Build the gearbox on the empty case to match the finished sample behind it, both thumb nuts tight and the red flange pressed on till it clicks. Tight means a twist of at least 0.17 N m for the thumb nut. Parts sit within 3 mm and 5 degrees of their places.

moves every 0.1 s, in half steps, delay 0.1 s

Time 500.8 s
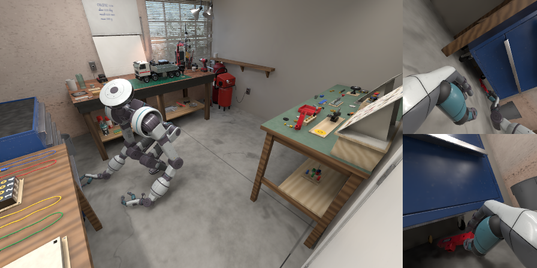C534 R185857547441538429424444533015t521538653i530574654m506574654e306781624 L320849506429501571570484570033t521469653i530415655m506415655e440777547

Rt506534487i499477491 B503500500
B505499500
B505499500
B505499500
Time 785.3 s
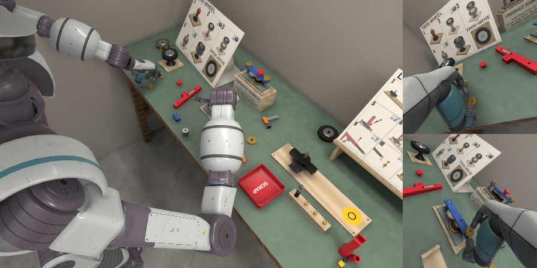C554 R524739446501600499537500593015t524533633i526583635m509554593e506717312 L434749507500600500435500424014t524466634i526418635m509445593e312644490

R502500500500460502500
R500500502500462502500
R500500500500476502500
R500500500
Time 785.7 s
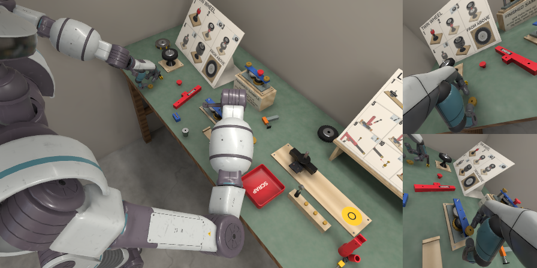C554 R525739446501600499511500599015t524533633i525584636m509554593e511712311 L434749507500600500435500424014t524466634i526418635m509445593e312644490

Ri500499499
hold
R498500500
R494498506502498502500i500498500
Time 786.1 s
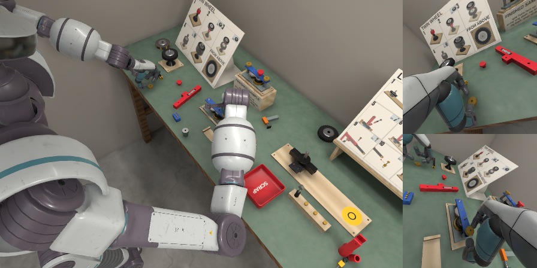C554 R525739446500600499507501600015t524533633i525584635m509554593e512712311 L434749507500600500435500424014t524466634i526418635m509445593e312644490

R488498512502496502500
R490498510
Ri500501500
Ri500501500
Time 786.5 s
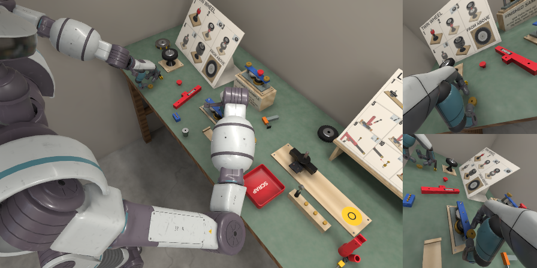C554 R523739448499600500505500600014t524533633i526582635m509554593e512712312 L434749507500600500435500424014t524466634i526418635m509445593e312644490

hold
Rt500501500i500498500
Rt500505500i500495500
R502500500500500498500t500508500i501492500
Rt500510500i500495500
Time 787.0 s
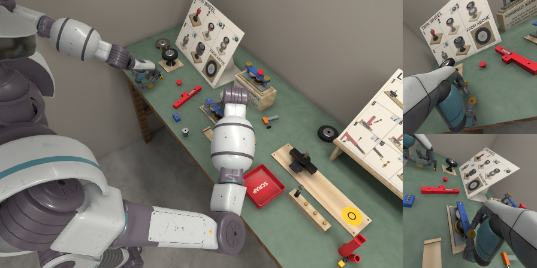C554 R523739448499600500505500600011t524536633i526580635m509554593e512712312 L434749507500600500435500424014t524466634i526418635m509445593e312644490

Rt501500499i501497499
Rt501508495i502490495m500500497
Rt502515491i503483490m500499496
R500500500500502500500t502518491i503481490
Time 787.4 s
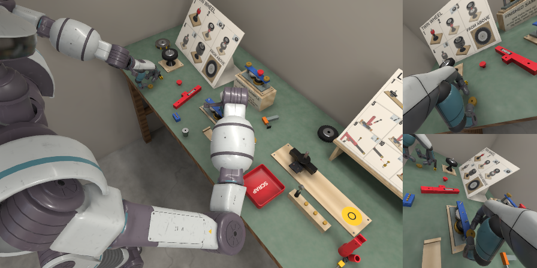C554 R523739448500600500505500600008t524538633i526577635m509555591e512712312 L434749507500600500435500424014t524466634i526418635m509445593e312644490

R500498498500516500500t502520491i504480490m500500496
R500498498500530500500m500500496
R500500498500540500500m500500496
R500500498500540500500m500500496e482518502
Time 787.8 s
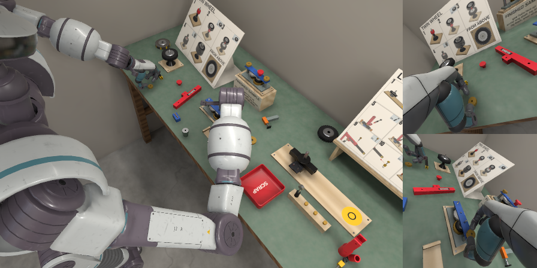C554 R523739448500600500523500597007t522538633i528577635m509554585e509715312 L434749507500600500435500424014t524466634i526418635m509445593e312644490

R500500498500540498500
R500500496500538498500t506520490m500500496
R502500496500526500500
hold
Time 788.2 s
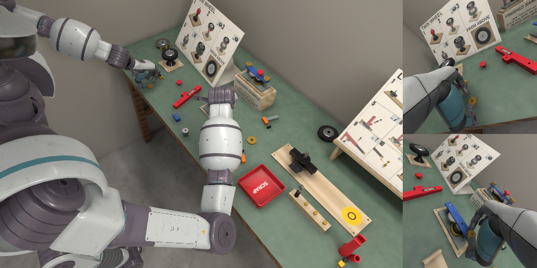C554 R523739448500600500544500590006t519539633i528577636m509554581e506717314 L434749507500600500435500424014t524466634i526418635m509445593e312644490

Rt509519491i502480488m500501498
hold
hold
L500504498
L502510498
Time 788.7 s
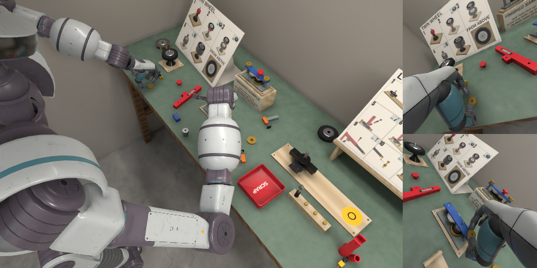C554 R523739448500600500546500589006t519539633i529577636m509555579e505718314 L434749507500600500435500424014t524466634i526418635m509445593e312644490

L502512498
L502512498502500500500
L500510498
Rt510520490m500501500 L500512498
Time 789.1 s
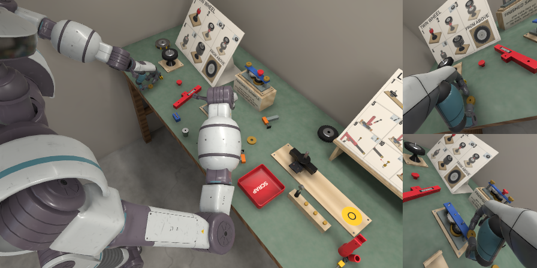C554 R523739448500600500546500589006t519539633i529577636m509555579e505718314 L434751507500600500435500424014t524466634i526418635m509445593e313645490

L500512500
L500512500
L500512500
L502512500
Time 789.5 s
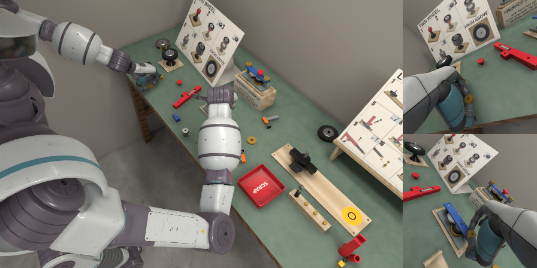C554 R523739448500600500545500589007t520539633i529577636m509556579e505718314 L434754507500600500435500424014t524466634i526418635m509445593e313647490

Rt511520491 L502510498
R500500500500500500500 L500498498
L500498498
Li500500501
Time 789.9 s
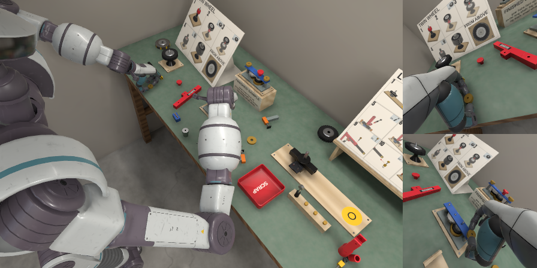C554 R523739448500600500545500589007t521539633i529577636m509556579e505718314 L434754507500600501435500424014t524466634i526418635m509445593e313648490

hold
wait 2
Rt507512495i501487493 L502500498t500497499i500503500
Rt501502499i500498499 Lt500495499i500505500
Rt500499500i500501500 L502500500t500496500
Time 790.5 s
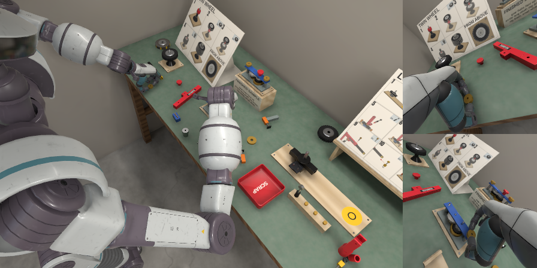C554 R523739448500600500545500590007t521539633i529577636m509556579e505718314 L434754506500600500435500424011t524464633i526419635m509445593e313648490

Lt500502500i500501500
Rt500499500i500501500 Lt501497498i501504498m500500499
Rt500498500i500501500 Lt501490495i502510495m500501496
Rt500496500i500503500 Lt502484493i503515492
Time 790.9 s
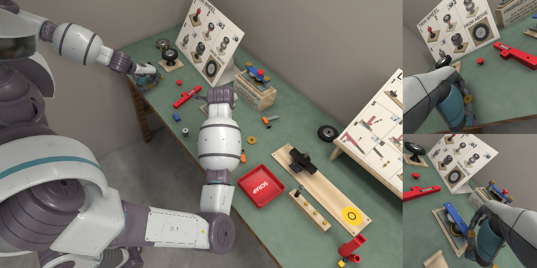C554 R523739448500600500545500589010t521537633i529579636m509556579e505718314 L434754507500600500435500424008t524462632i527422635m509446591e313648490

Lm500500496
Rt501498500i499503499m500499502 Lt502485494i503515493m500500496
Rt502501500i498501499m500499507 Lm500500496
Rt503501500m500498509 Li502515494m500500496
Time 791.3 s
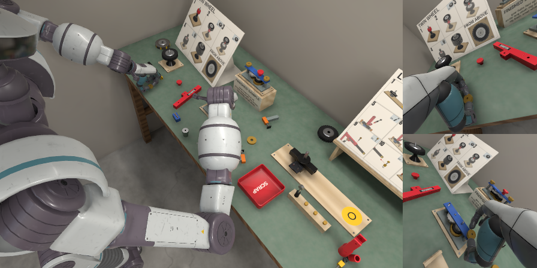C554 R523739448500600500545500589014t521534633i528582636m509555580e505718314 L434754507500600500435500424006t524461632i527423634m509446586e313648490

Rm500499509 Lm500500496
Ri499500500m500500507
Lm500500496
hold
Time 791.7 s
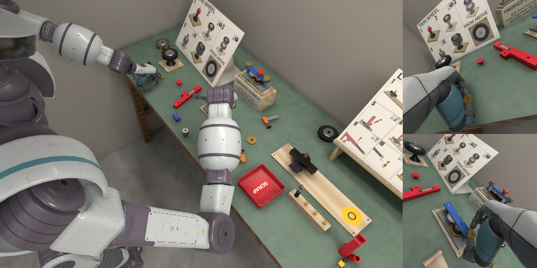C554 R523739448500600500545500589013t524535633i526582635m509554591e505718314 L434754507500600500435500424006t524461632i526423635m509446582e313648490

hold
R500476498502500500500t501499501i500501500m500500501 L502472498502502498500i503515492m500498499
R500450498504502498500t500498501i499502500 L504444496506504496500
R500424494514506490500 L512414492514506492500
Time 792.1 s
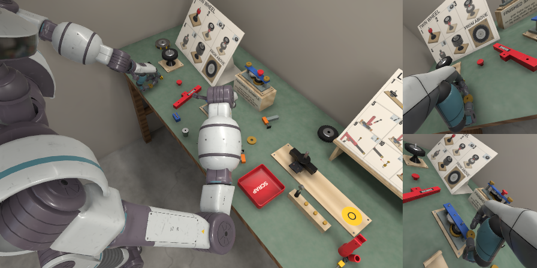C554 R523736448500600501546499589013t524534633i526582635m509554593e505718314 L435751506501600501434502425007t524461632i526423635m509445579e313647490

R498420486520508486500t500499500 L522410482522510488500
R498414478520510486500 L542412472526512486500
R502406472518512488500 L560424462526514484500
R506414456516514488500 L576446458526514482500
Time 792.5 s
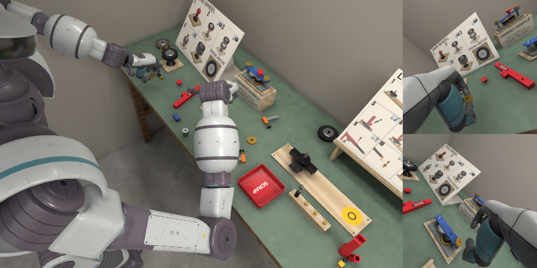C554 R523718445509599514550484585015t524533633i525584635m509554593e506717311 L441733503510598516430519431007t524461632i526423635m509444579e311639490

R508428440516514488500 L586464454524514480500
R510452420516512488500e500506420 L592478450518514482500
R512470406518512488500 L596484450510514488500
R514490402518512488500 L598492450502514494500e566590504
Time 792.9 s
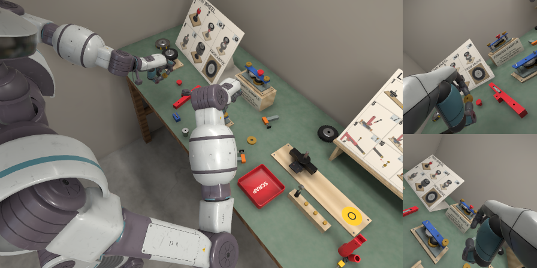C554 R526704430520594526556467576015t524533633i525584635m509554593e506719295 L461725493525593528427537443007t524461632i526423635m509444579e319657490

R512500410518512488500 L600496452494514502500
R512504426514510488500 L600498458486514510500
R508504444510506492500 L602500458480514518500
R506504470506504496500 L604498458478514522500
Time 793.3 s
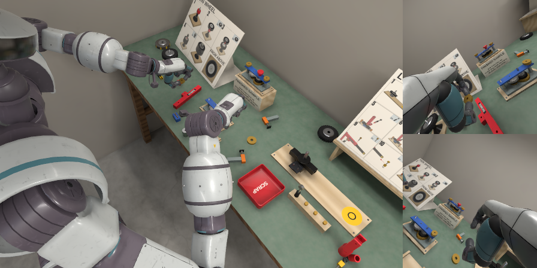C554 R528703415529590534558456568015t524533633i525584635m509554593e501721279 L479724485523595520421530447007t524461632i526423635m509444579e332670491

R504504488502502498500 L604498456478514524500
L602498458480512526500e638532504
L594502460482512526500
L566516470488510518500
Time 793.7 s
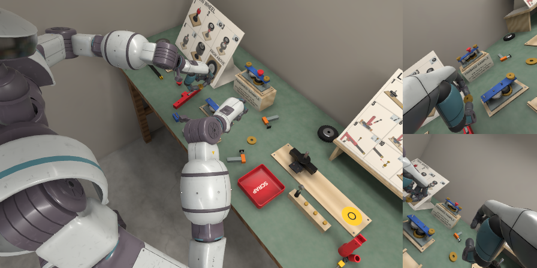C554 R529704413531589535559454567015t524533633i525584635m509554593e499722273 L499725475506600504413508452007t524461632i526423635m509444579e358680493

R498502500 L532540482
L508550494498500502500
L498546500
L498530500
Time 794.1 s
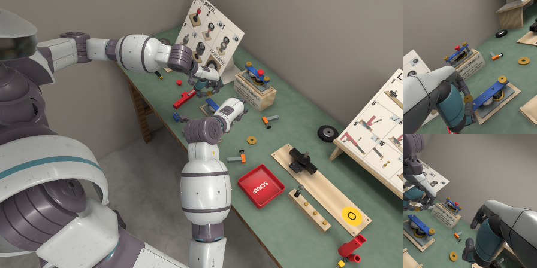C554 R529704413530589535559454567015t524533633i525584635m509554593e498722273 L506732472500600500411500455007t524461632i526423635m509444579e371685491

hold
hold
hold
hold
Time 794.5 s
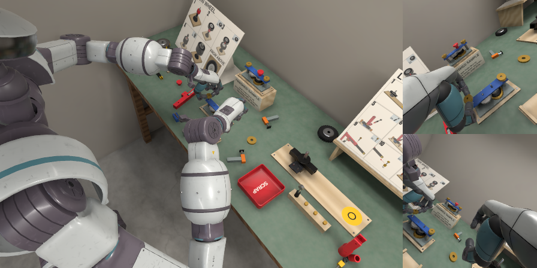C554 R529704413530589535559454567015t524533633i525584635m509554593e498722273 L506735472500600500411500455007t524461632i526423635m509444579e370686490

L498500502
hold
L498500502
hold
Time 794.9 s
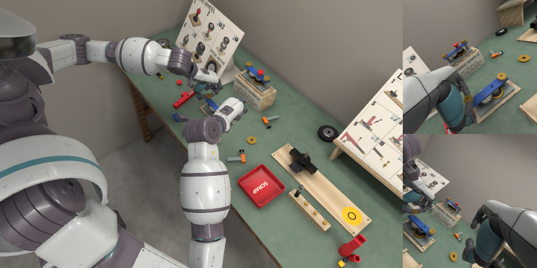C554 R529704413530589535559454567015t524533633i525584635m509554593e498722273 L506735472500600500411500455007t524461632i526423635m509444579e370686490

hold
hold
L502502500
L502506502
L502508502t504485494
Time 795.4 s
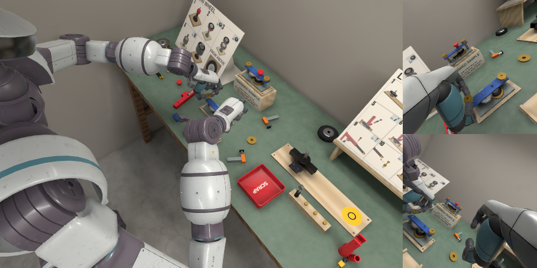C554 R529704413530589535559454567015t524533633i525584635m509554593e498722273 L506735472500600500411500455007t524461632i526423635m509444579e370686490

L502508502
L502508500
L500508500
L498506500
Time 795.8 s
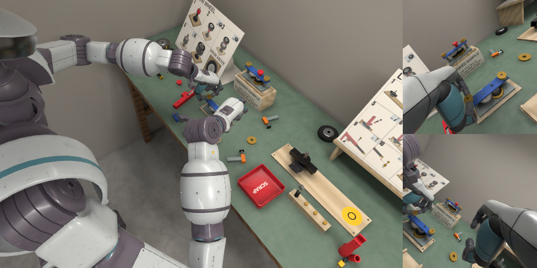C554 R529704413530589535559454567015t524533633i525584635m509554593e498722273 L506737472500600500411500455007t526461632i526423635m509444579e370687490

L500506500
L500508500
L500510500
L500508500
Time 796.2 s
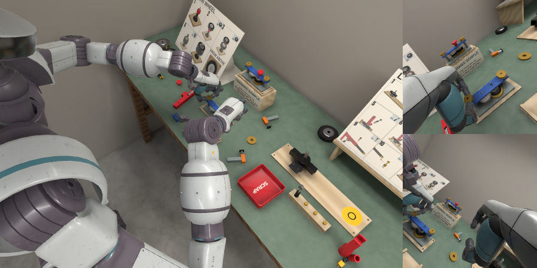C554 R529704413530589535559454567015t524533633i525584635m509554593e498722273 L506738472500600500411500455007t526461632i527423634m509444579e370687489

L498510500
L498508500
hold
hold
